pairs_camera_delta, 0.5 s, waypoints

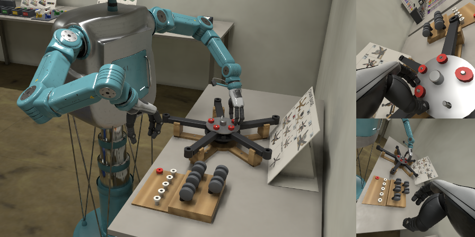R -100 50 1151, -2 89 46, 77 -27 57, 46, tips 15 16 125, 23 77 125, 6 77 126. L 255 5 1819, -2 89 46, -31 -44 84, 46, tips 15 -13 125, 24 -74 126, 6 -75 126. Base. Camera 941, 2 -89 -46

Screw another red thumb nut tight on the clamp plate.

R: thumb thumb_x=+0 thumb_y=+0 thumb_z=+0 index index_x=+0 index_y=+0 index_z=+0 | L: position x=+0 y=+3 z=+2 rotation rx=-0.1 ry=+0.0 rz=+0.0 grip=-10 thumb thumb_x=+0 thumb_y=-7 thumb_z=+0 index index_x=+0 index_y=+1 index_z=+0 middle middle_x=+0 middle_y=+2 middle_z=+0
